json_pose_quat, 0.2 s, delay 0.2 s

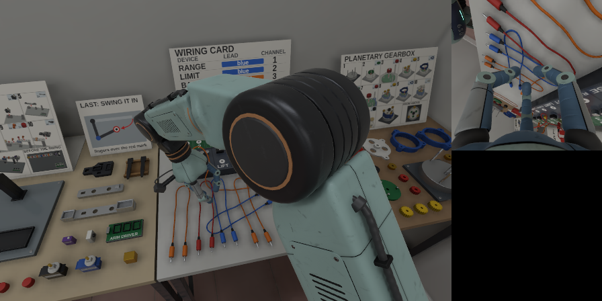R 408 177 74, -22 -37 -90, 98 -9 -20, 26, tips 0 -21 147, 19 11 147, -19 11 147. Base. Camera 63 195 598, 68 -13 -72, -19 -98 0
{"arm": {"position": [0.408, 0.177, 0.074], "rotation": [0.061, 0.708, 0.671, -0.211], "gripper": 0.026, "thumb": [0.000, -0.021, 0.147], "index": [0.019, 0.011, 0.147], "middle": [-0.019, 0.011, 0.147]}, "base": [0.000, 0.000, 0.000]}

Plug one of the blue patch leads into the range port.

{"arm": {"position": [0.380, 0.166, 0.064], "rotation": [-0.142, 0.680, 0.658, -0.291], "index": [0.018, 0.010, 0.147], "middle": [-0.019, 0.011, 0.146]}}
